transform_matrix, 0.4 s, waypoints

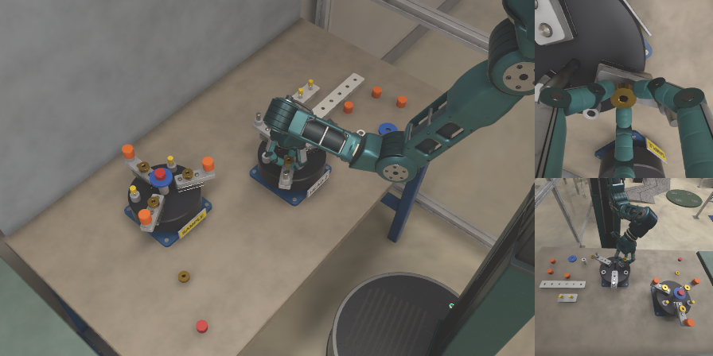R 481 22 137, 1 0 -100, -10 99 0, 22, tips 0 -20 152, 17 10 151, -16 9 152. Camera 120 824 1221, 28 -53 -80, -88 -48 1
matrix: -0.995 -0.101 0.006 0.481 -0.101 0.995 0.001 0.022 -0.006 0.000 -1.000 0.137; gripper: 0.022; thumb: 0.000 -0.020 0.152; index: 0.017 0.010 0.151; middle: -0.016 0.009 0.152

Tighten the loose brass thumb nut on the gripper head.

matrix: -0.999 -0.040 -0.001 0.479 -0.040 0.999 -0.003 0.022 0.001 -0.003 -1.000 0.138; gripper: 0.023; thumb: 0.000 -0.021 0.152; index: 0.018 0.010 0.152; middle: -0.017 0.009 0.152
